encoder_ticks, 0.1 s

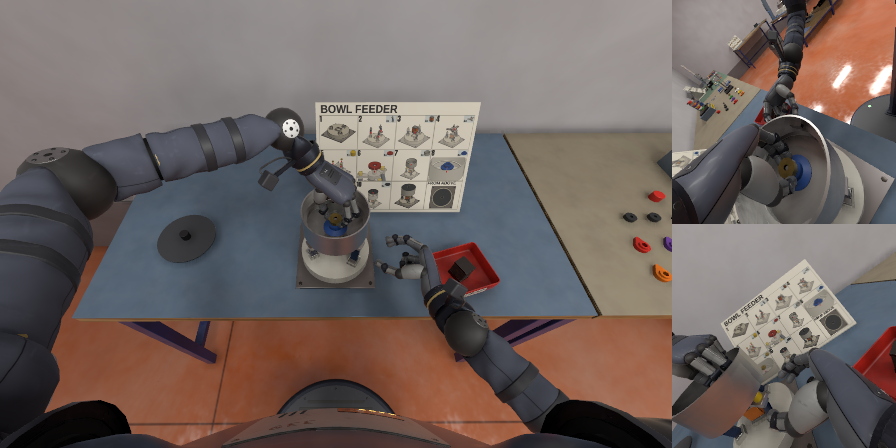R joints -19 34 -26 120 -32 -18 133, 435 -112 123, 47 82 -31, 87 -50 -1, 46, tips 15 17 124, 24 77 126, 6 77 125, -10 40 66, -21 39 59. L joints 77 24 -91 80 113 -62 -65, 502 2 164, 0 0 -100, 37 93 0, 21, tips 15 -29 124, 24 -66 125, 6 -65 124, -10 -42 57, -22 -42 51. Torso joints 799. Base. Head 0 55. Camera 123 0 680, 57 0 -82, 0 -100 0
1836,2437,1751,3410,1684,1839,3565,46,15,17,124,24,77,126,6,77,125,-10,40,66,-21,39,59,2924,2319,1009,2962,3330,1339,1310,21,15,-29,124,24,-66,125,6,-65,124,-10,-42,57,-22,-42,51,799,0,0,2048,2047,2673

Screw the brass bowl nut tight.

1835,2437,1751,3410,1683,1840,3564,45,15,17,124,24,77,126,6,77,125,-10,40,65,-21,39,59,2922,2224,1025,2816,3377,1136,1023,6,15,-44,119,23,-57,123,6,-58,122,-10,-43,56,-21,-41,52,799,0,0,2048,2047,2673
